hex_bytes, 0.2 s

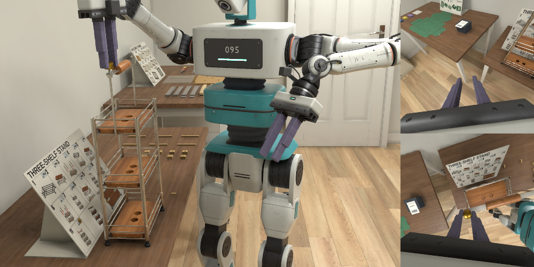R -248 176 1175, 1 100 0, 52 0 85, 24. L 162 408 1066, -52 77 -38, -60 0 80, 32. Base. Camera 729, -1 31 95, 100 4 0

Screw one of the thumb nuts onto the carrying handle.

80180280B800800800FF5800800800800800800BF3800800800
